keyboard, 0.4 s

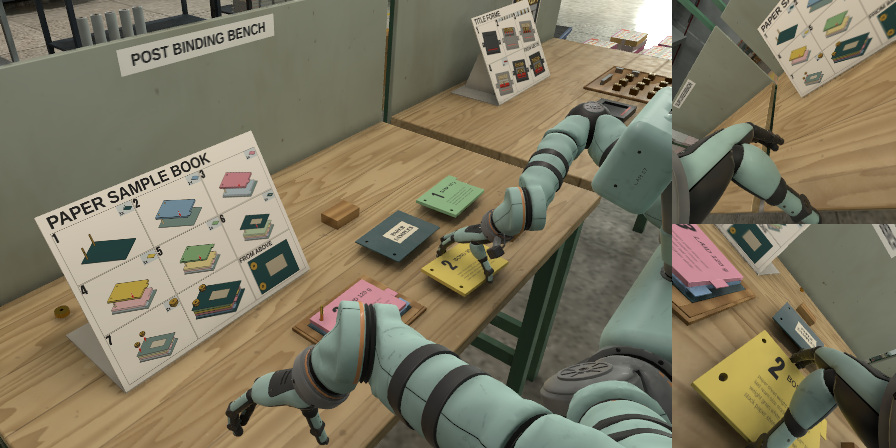R 262 683 886, 5 100 2, -69 2 72, 81, tips 13 -19 98, 18 96 100, 4 96 102. L -59 567 420, 0 100 0, 98 0 -21, 81, tips 13 10 103, 18 -89 104, 3 -90 105. Base. Camera 711, 1 55 84, 100 -1 0

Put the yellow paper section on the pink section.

R> r6 thumb 0 2 1 index 0 -3 1 middle 0 -3 1
